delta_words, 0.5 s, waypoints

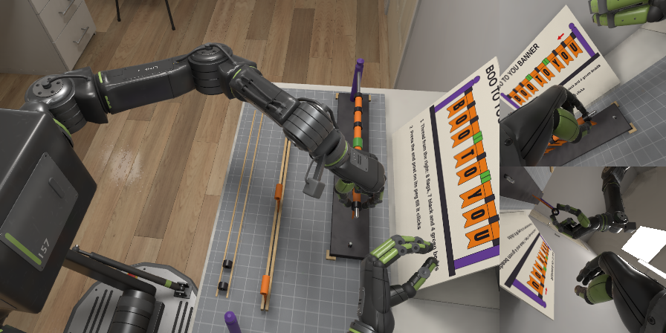R 220 606 257, 91 -12 40, -42 -27 87, 6, tips 15 36 124, 21 58 125, 4 58 125, -13 58 122, -28 60 109. L 157 710 416, 0 100 0, -99 0 16, 9, tips 15 -30 123, 16 -63 124, 7 -45 63, -10 -43 55, -21 -42 51. Base. Camera 844, -6 81 59, 100 7 0

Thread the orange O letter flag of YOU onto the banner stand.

R right 0 open 1i500499500m500500500r500500500l500500500 L up 8 near 1 open 6t500505501i499496501m499501510r500502510l500503508
